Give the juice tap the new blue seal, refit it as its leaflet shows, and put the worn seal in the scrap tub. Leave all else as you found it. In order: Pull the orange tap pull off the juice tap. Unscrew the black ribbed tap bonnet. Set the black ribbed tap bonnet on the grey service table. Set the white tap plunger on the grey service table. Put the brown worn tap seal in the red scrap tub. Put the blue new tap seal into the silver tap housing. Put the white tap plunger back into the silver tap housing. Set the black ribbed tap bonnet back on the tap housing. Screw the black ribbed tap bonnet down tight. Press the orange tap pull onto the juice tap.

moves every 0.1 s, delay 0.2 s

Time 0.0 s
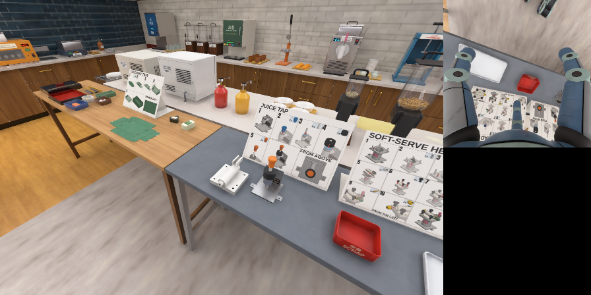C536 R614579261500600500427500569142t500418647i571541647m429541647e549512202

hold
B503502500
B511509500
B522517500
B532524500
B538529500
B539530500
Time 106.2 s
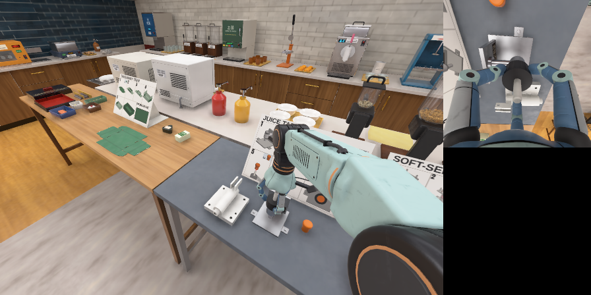C536 R542625344500600500405500469042t500471646i526515646m476514646e543544259

R500500499500551500500
R500500499500551500500
R500500499500551500500
R499500499500551500500
R499500499500551500500
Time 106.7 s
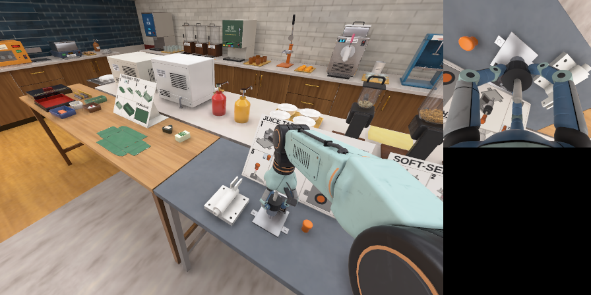C536 R542625344500600500420500561042t500471646i525515646m475514646e543544259

R499500499500552500500
R499500499500551500500
R499500499500550500500
R499500499500551501500
R499499499500551500500
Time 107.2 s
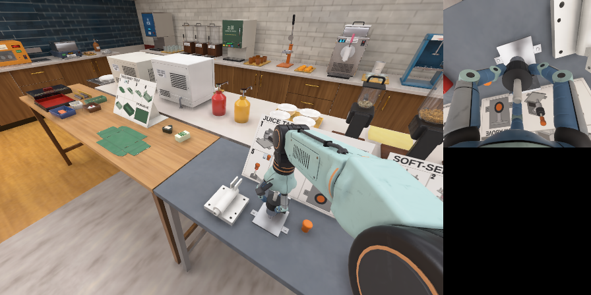C536 R542625344500600500505500600042t500471646i525515646m476514646e543544259

R500499500500551500500t500519492i475485487m525487488
R499499500500551500500
R499499500500551500500
R499499500500551500500
R499499500500551500500
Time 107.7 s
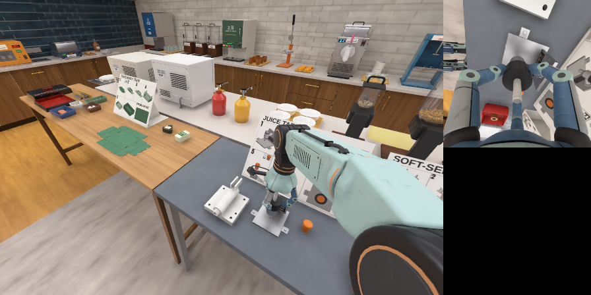C536 R542625344500600500589500545042t500471646i526515646m476515646e543544259

R500499500500552500500
R500500501500552500500i473487487m522485488
R500500500500498500500i470491486m519482488
Ri469497487m515476489
hold
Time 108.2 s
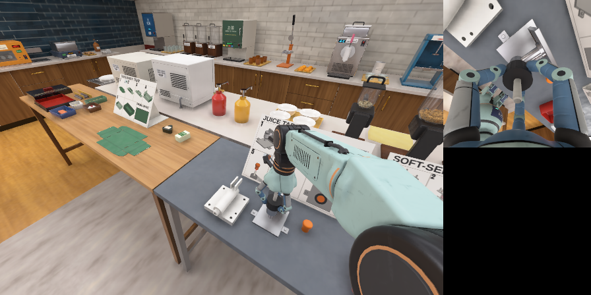C536 R542625344500600500598500482042t500471646i528509646m480520645e543544259

Rt500518493i473493488m521479488
hold
R500499499t500519492i473493487m523478486
hold
Ri473494488m522478487
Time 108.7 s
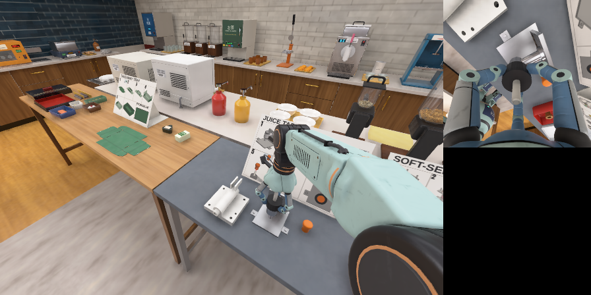C536 R542625344500600500600500491042t500471646i525512645m475518646e543544259

hold
hold
R500500499
Ri472495487m522477486
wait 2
R500500497t500512496i483497494m514485493
R499500496t500502499i497499499m503497499
Rt500498500i501501500m499501500
R499499496t500496500i502502500m497502500
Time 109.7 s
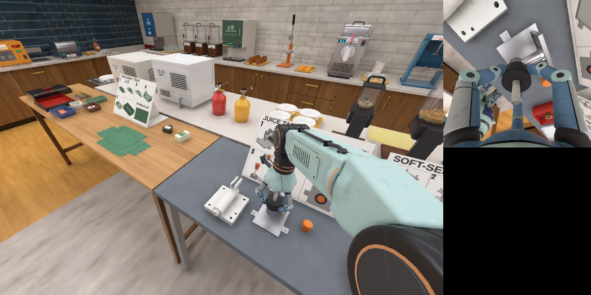C536 R542625344500600500600500492044t500470646i526513646m475518646e543544259

R500491497t500494500i505504500m494502500
R501481498500498500500t500493501i504505500m494501501
R500467499501489500500t500496501i504505500
R502458499500478500500i502503500
R511460497500464500500i501501500
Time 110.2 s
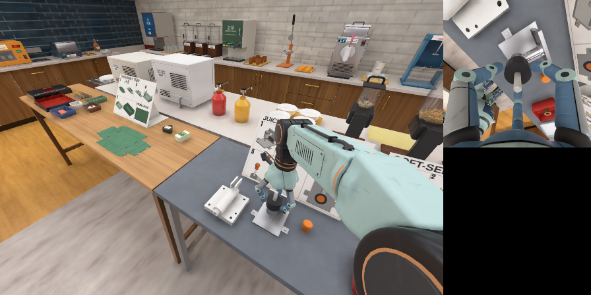C536 R542617343500600500600500498058t500463647i532518646m469519647e543541257

R524470494500454500500m499499500
R542487490500450500500
R555505487499450499500
R555523487499449499500
R546535490500449500500
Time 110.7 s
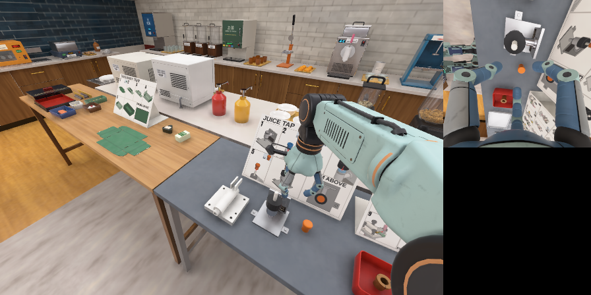C536 R559605339500600500569500572059t500463647i533519646m468518647e549538253

R530542494500449500500
R515544498500449499500
R504542500500450499500
R501538500500454500500
R500529500500472500500
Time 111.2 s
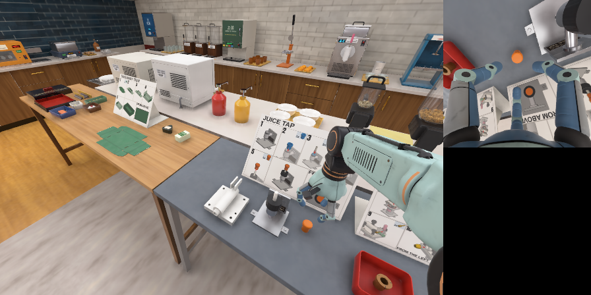C536 R573627336500600500481500598059t500463647i533519646m467518647e556541254

R499519500500490500500
R498511500
R499505500
hold
hold
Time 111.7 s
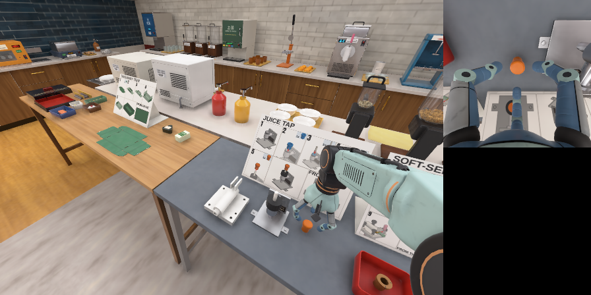C536 R573637336500600500457500590059t500463647i533519646m467518647e557544256

R500510500t500501499m501500499
R499521500t500505499i495497499m506497498
R499526500t500502500i497498500m502499500
R500525500t500505499i494497499m506496499
R500519499t500499501i500500501m499501501
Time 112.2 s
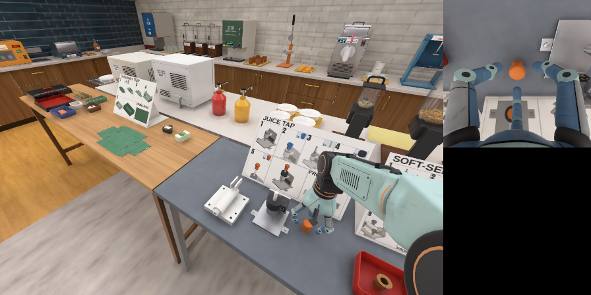C536 R572645336500600499457500590052t500466646i530517646m471517646e557547258

R500512499
R500507500t500498501
hold
hold
R500500500
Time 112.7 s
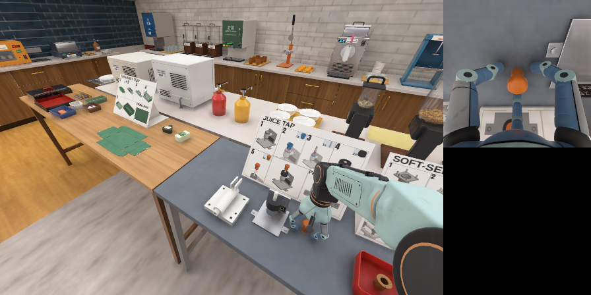C536 R572650336500600500457500590053t500465647i530517647m470517647e558549260

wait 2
R500499500t500507500i494497500m505497500
R500498499t500513500i489494500m511494500
Rt500513500i489494500m511494500
Rt500513500i489493500m511493500
Rt500506500i495497500m505497500
Rt500505500i495497500m505497500
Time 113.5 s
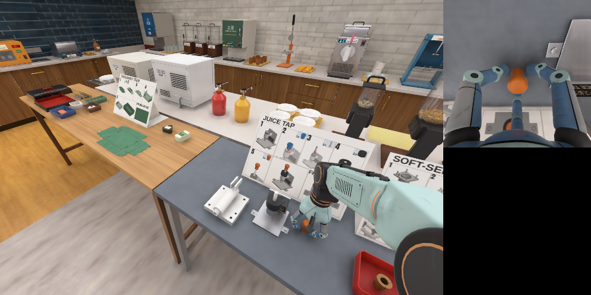C536 R572650336500600500457500590027t500479647i519511647m481511647e557549260

Rt500503498i496498498m504498498
R500498501t500507497i491495496m509495496
R500491500t500509496i489494494m511494494
R500482500
R499472499m510494495
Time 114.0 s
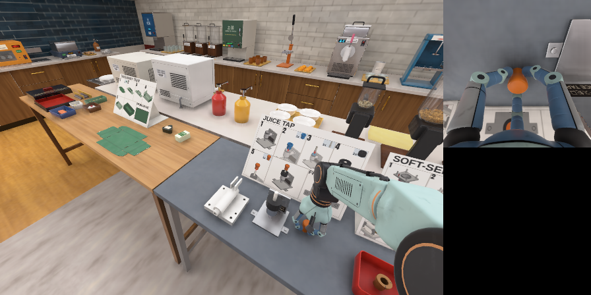C536 R572649336500600500457500590020t500484646i515509647m484509647e557548259

R499463499
R500458500i491494495
R501456501i490494495m511494495
R497453502500500500500t500508496i490493494m512494494
R490449504t500509496i489493494m512493494
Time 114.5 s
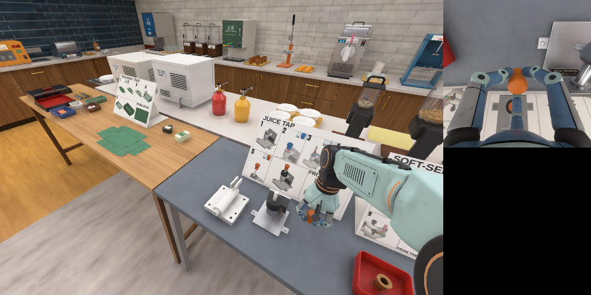C536 R572628336500600500457500590019t500484646i515509646m484509646e556541254

R477452506t500510495i488492493m514492493
R465459508t500511495i487492493m515492492
R455471512
R449482514
R454495512
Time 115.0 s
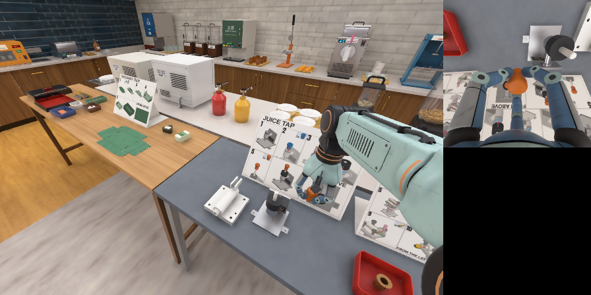C536 R558605340500600500457500590018t500484646i515509646m484509646e549539253

R465505509
R480510505t500509495i489493494m512493493
R492511502t500508497i491494496m510494495
R499508500
R500504499t500509496i490493495m511494494
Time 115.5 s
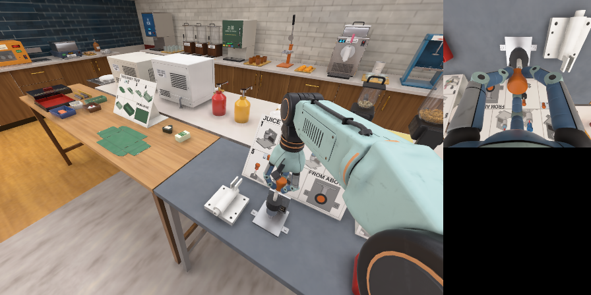C536 R542606344500600500457500590018t500484646i515509646m484509646e542541257

hold
R500500500t500508496i490494495m510494495
hold
hold
hold
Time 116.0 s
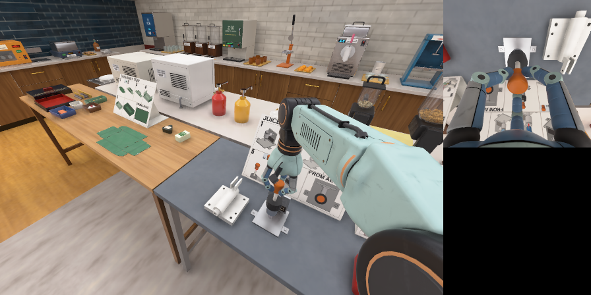C536 R542608343500600500457500590018t500484646i515509646m484509646e542541257

R499500500
R499501500
R499503500
R499505500
R500506499
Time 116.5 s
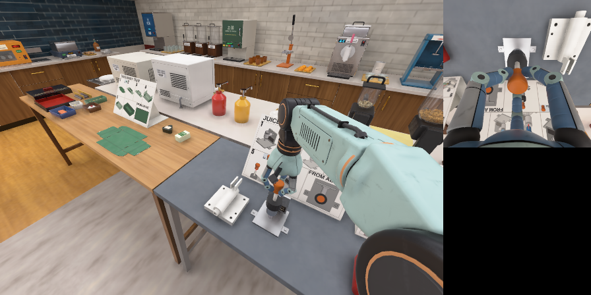C536 R541609344500600500457500590018t500484646i515509646m484509646e542541257

R500505499
R500504500
R500505500
R499505500
R499504500
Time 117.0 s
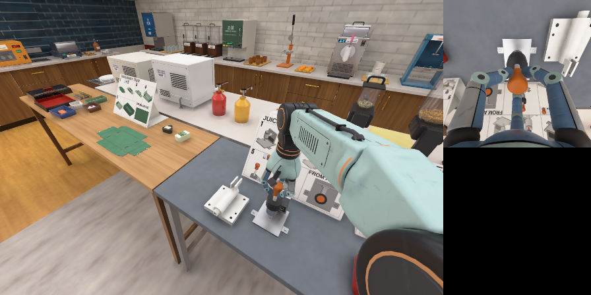C536 R541611343500600500457500590018t500484646i515509646m484509646e542541257

R500504500
R500504500
hold
Rt500510495i488492493m513493493
Rt500512494i486491492m515492492
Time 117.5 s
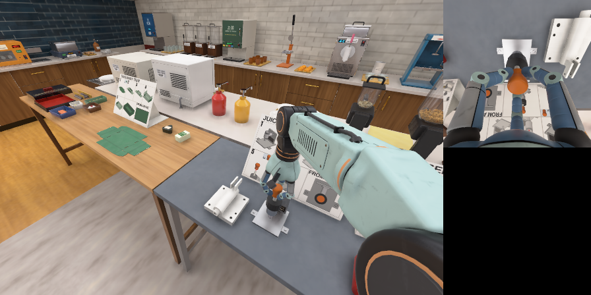C536 R541613343500600500457500590018t500484646i515509646m484509646e542541257

Rm516491492
R500500501t500513494i484490491m517491491
R500498501
R500498500
R500498500
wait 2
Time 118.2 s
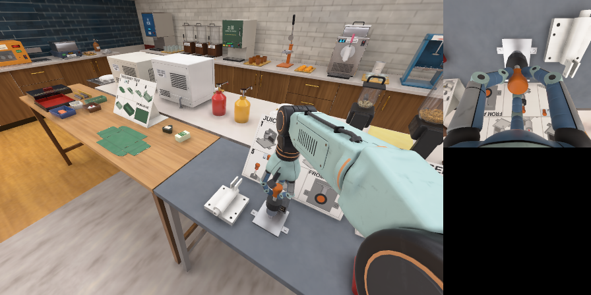C536 R541612344500600500457500590018t500484646i515508646m484509646e542541257

hold
Rt500507497i492495496m508495496
R500500500t500500499i499500500m501500500
Rt500498500i502501500m498501500
R500499499t500496500i504502500m497502500
R500491499t500489500i509505499m491505499
R499482500t500477500i519511500m480512500
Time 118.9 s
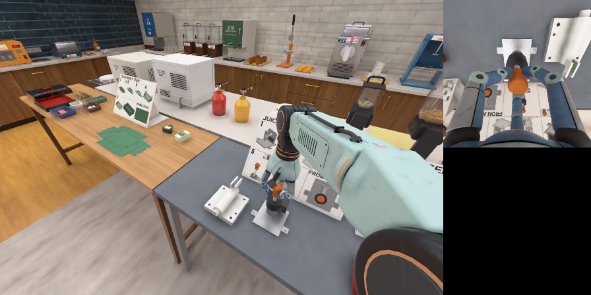C536 R541612343500600500457500590023t500482646i517510647m482510646e542541257

R498471499t500471500i527516500m473516500
R495463494t500464500i532519500m468519500
R486464479t500462500i534520500m466520500
R476472464t500467500i526515500m476514501
R471479456t500483500i517510499m484509499
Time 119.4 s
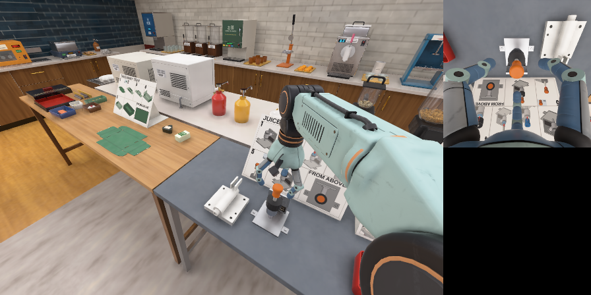C536 R537595337500600500457500590120t500432647i558534648m441534648e541536252

R471483454t500494500i509505499m492504499
R474488460t500496499m496502499
R478491467
R484494476t500499499
R489496485t500501500
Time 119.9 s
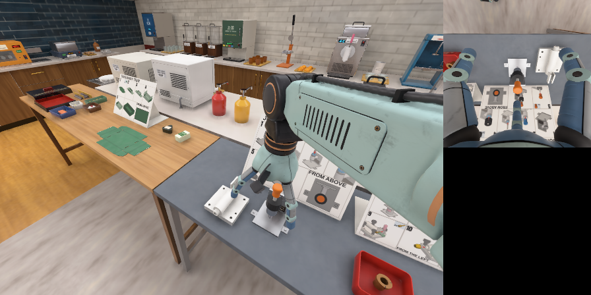C536 R523588316500600501457499590142t500417646i571541646m429541646e539521231

R494498492
R497499496
hold
hold
hold
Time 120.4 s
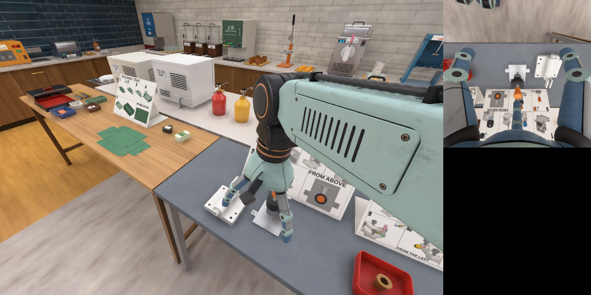C536 R521587313500600500457500590142t500418646i571541647m429541646e539519228

hold
hold
hold
hold
hold
